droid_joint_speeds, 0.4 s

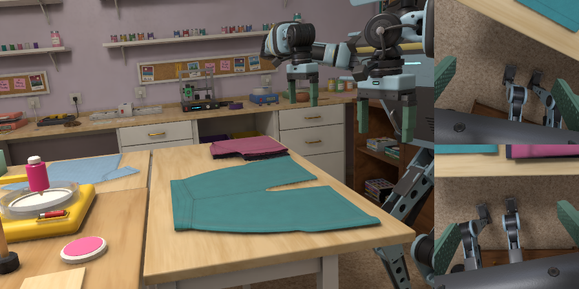R joints 137 43 -88 124 105 -93 82, 404 -157 941, 0 0 -100, 0 -100 0, 110. L joints 140 54 -99 112 101 -90 58, 480 258 917, 0 0 -100, 0 -100 0, 110. Torso joints 323. Base. Camera 1072 845 1099, -33 -92 -23, -93 36 -9

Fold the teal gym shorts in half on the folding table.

[0.00, -0.01, 0.00, 0.00, 0.00, 0.00, 0.00, 0.00, 0.00, 0.00, 0.00, 0.00, 0.00, 0.00, -0.01, 0.00, 0.000, 0.015, 0.031, -0.035]
